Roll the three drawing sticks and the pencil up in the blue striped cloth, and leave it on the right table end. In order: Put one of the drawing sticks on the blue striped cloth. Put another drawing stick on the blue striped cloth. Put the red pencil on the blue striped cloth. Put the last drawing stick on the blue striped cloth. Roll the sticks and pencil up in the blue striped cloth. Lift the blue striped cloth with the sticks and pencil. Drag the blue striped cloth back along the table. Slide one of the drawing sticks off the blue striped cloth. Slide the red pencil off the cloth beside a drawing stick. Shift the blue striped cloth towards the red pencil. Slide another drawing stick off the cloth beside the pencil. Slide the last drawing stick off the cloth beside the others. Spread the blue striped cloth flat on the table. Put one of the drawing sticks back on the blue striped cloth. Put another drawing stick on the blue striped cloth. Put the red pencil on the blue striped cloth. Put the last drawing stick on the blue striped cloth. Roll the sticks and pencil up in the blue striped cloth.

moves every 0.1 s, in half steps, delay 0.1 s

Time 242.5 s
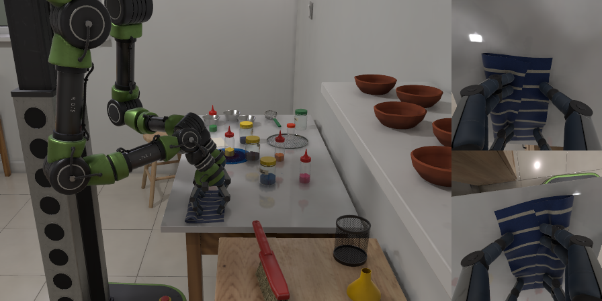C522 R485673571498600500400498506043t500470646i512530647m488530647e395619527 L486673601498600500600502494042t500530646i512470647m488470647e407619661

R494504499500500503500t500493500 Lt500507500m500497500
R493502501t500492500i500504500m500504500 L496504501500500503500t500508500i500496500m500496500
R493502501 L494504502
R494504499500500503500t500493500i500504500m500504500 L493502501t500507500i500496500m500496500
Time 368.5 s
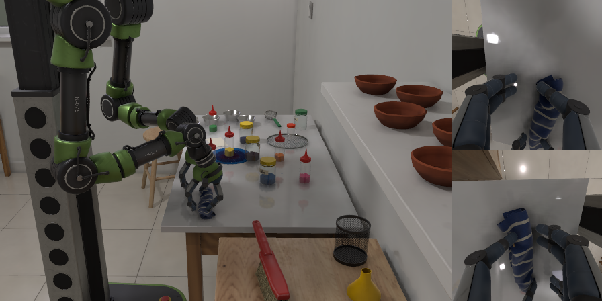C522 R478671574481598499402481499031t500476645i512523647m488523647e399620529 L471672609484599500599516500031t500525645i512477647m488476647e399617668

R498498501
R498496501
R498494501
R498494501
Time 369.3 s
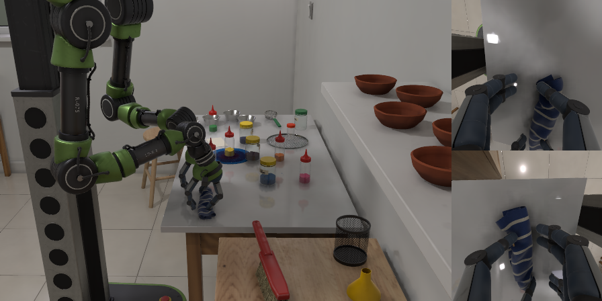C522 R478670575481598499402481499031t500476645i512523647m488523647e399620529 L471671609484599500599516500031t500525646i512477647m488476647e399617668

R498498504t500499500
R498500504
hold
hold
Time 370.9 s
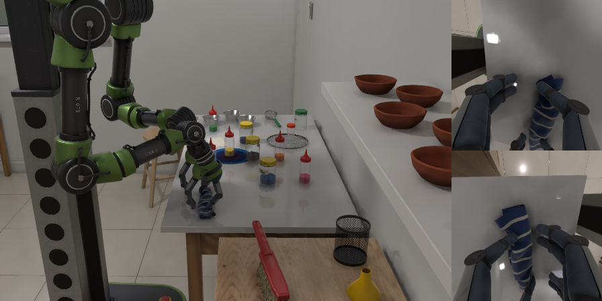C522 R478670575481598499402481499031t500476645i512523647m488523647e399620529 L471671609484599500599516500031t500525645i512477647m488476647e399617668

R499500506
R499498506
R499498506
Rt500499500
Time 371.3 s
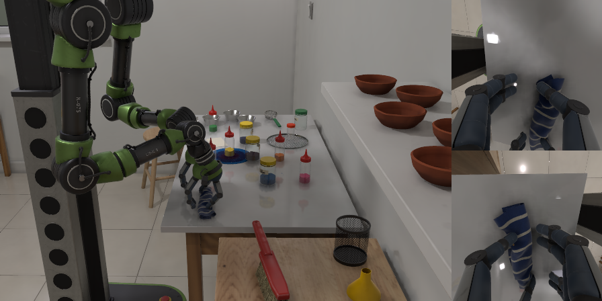C522 R478670576481598499402481499031t500476645i512523647m488523647e400620529 L471671609484599500599516500031t500525645i512477647m488476647e399617668

R498498504
R498500504
R499500506
R501500504
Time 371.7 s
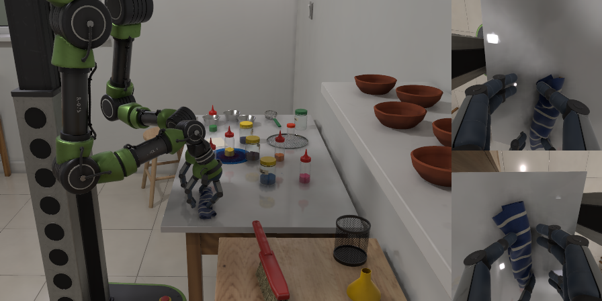C522 R478670577481598499402481499032t500475645i512523647m488523647e400620530 L471671609484599500599516500031t500525645i512477647m488476647e399617668

R501498504
R499498506
Rt500501500
hold
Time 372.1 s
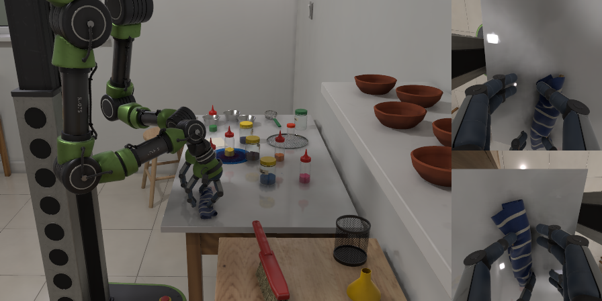C522 R478670578481598499402481499032t500475645i512523647m488523647e401620530 L471671609484599500599516500031t500525645i512477647m488476647e399617668

R498500501
hold
hold
hold
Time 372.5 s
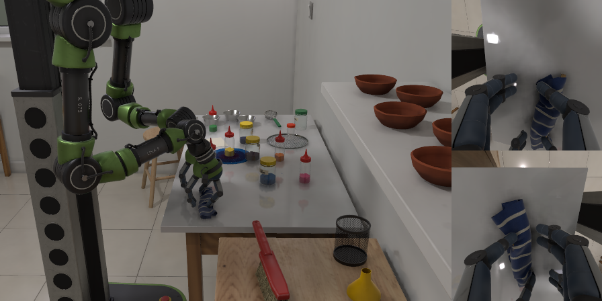C522 R478670578481598499402481499031t500476645i512523647m488523647e401620530 L471671609484599500599516500031t500525645i512477647m488476647e399617668

hold
hold
R499496498
R499494496
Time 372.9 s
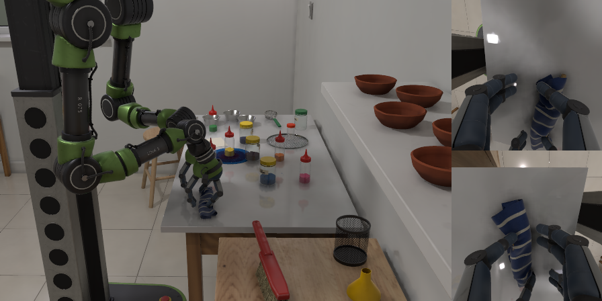C522 R478670578481598499402481499031t500476645i512523647m488523647e401620530 L471671609484599500599516500031t500525645i512477647m488476647e399617668

R498490491
R498486488
R496486485
R496486485
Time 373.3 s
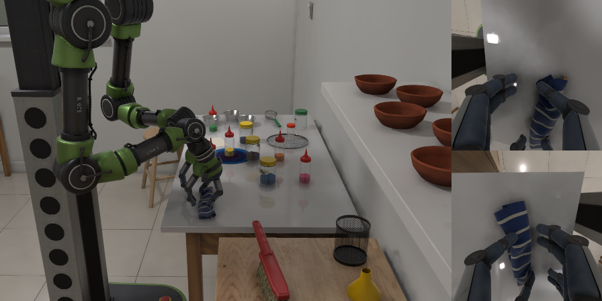C522 R478668577481598499402481499031t500476645i512523647m488523647e400620530 L471671609484599500599516500031t500525645i512477647m488476647e399617668

R493490482
R493490482
R495490481
R495490481
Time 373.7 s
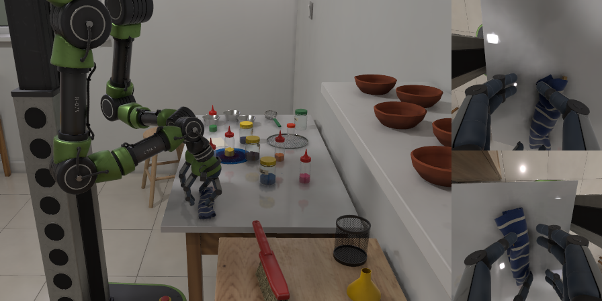C522 R477666574481598499402481499031t500476645i512523647m488523647e398620529 L471671609484599500599516500031t500525645i512477647m488476647e399617668

R496492485
R497494490
R498496494
hold
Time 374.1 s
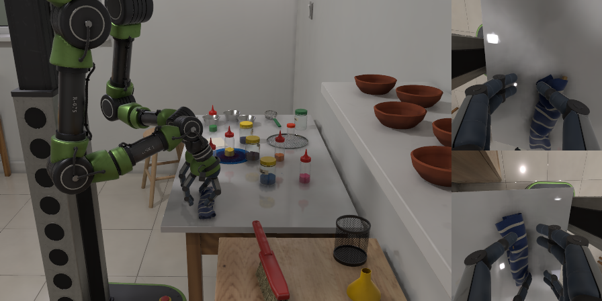C522 R477665571481598499402481499031t500476645i512523647m488523647e397620529 L471671609484599500599516500031t500525645i512477647m488476647e399617668

hold
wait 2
R502500499 L498498501t500500499
R500502497 L498494501t500500499
R502504496 L500486500t500501500
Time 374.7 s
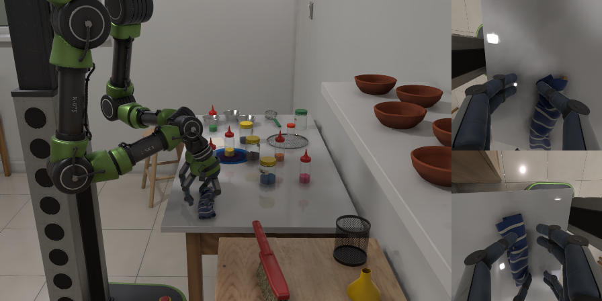C522 R477665571481598499402481499031t500476645i512523647m488523647e396620529 L471671609484599500599516500031t500525645i512477647m488476647e399617668

R502506493 L501480502t500500501
R504508492 L505478503
R502510490 L509480508
R501512492 L514484511
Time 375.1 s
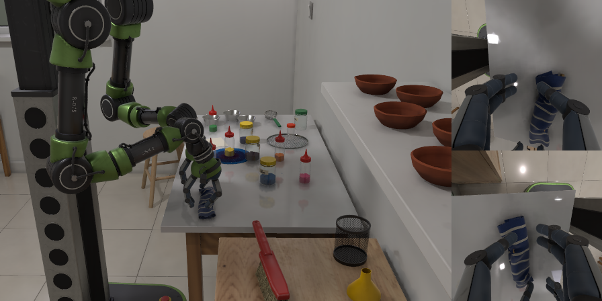C522 R477666570481598499402481499031t500476645i512523647m488523647e396620529 L472668610484599500599516500031t500525646i512477647m488476647e399617667

R502512493 L519488513
R502514496 L521492516
R500514497 L522496518
R499514498 L521500516
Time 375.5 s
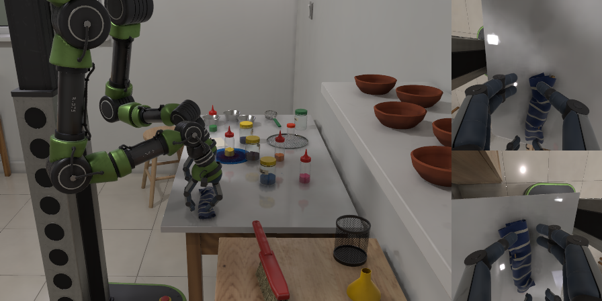C522 R478668569481598499402481499031t500476645i512523647m488523647e396619529 L475666612484599500599516500031t500525646i512477647m488476647e399617665

R497514500 L520506515
R497510500 L514506511
R497506500 L511506507
hold
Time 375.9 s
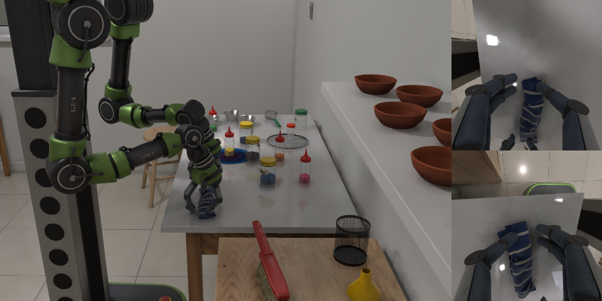C522 R478671569481598499402481499031t500476645i512523647m488523647e395619529 L478667614484599500599516500031t500525646i512477647m488476647e399618663

hold
R500500500
hold
hold
hold
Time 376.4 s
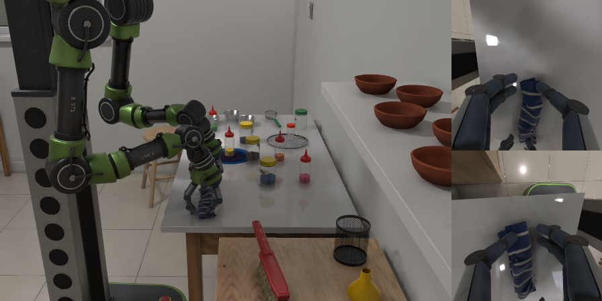C522 R478671569481598499402481499031t500476645i512523647m488523647e395619529 L479668615484599500599516500031t500525646i512477647m488476647e399618662

hold
L499502498
L500504497
L501508494
L501508494
L501508494
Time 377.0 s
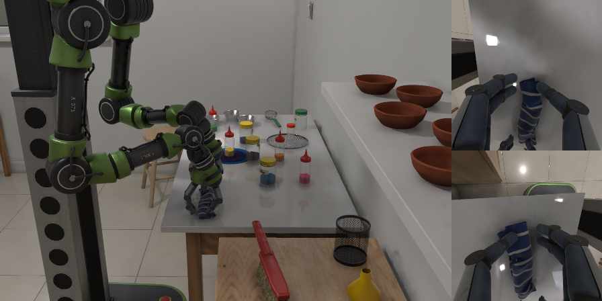C522 R478671569481598499402481499031t500476645i512523647m488523647e395619529 L479668614484599500599516501031t500525646i512477647m488476647e399618662

L500506497
R497500500 L499506498
hold
hold
